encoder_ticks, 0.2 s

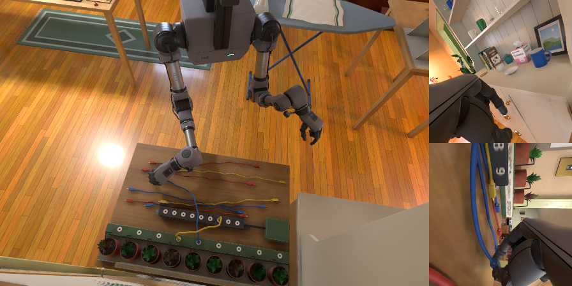R joints 12 -5 77 -73 -78 28, 479 -394 26, -34 -73 -60, 83 -53 17, 0, tips 12 36 123, 21 55 125, 5 44 69, -11 40 61, -27 38 56. L joints 11 0 127 -24 -87 30, 496 341 179, 32 6 -94, -75 -60 -29, 10, tips 15 -28 124, 22 -64 125, 5 -43 74, -11 -40 66, -27 -38 59. Torso joints 458. Base. Camera 955 -227 1158, -47 13 -87, 20 98 3
2189,1986,2922,1216,1163,2368,0,12,36,123,21,55,125,5,44,69,-11,40,61,-27,38,56,2170,2044,3488,1771,1060,2392,10,15,-28,124,22,-64,125,5,-43,74,-11,-40,66,-27,-38,59,458,0,0,2048

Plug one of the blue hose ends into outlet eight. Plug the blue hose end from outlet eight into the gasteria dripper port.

2197,1984,2993,1279,1147,2297,0,18,55,116,19,36,116,5,44,66,-11,40,58,-27,38,54,2170,2044,3488,1771,1060,2392,11,15,-28,124,22,-64,125,5,-43,74,-12,-40,66,-27,-38,59,458,0,0,2048
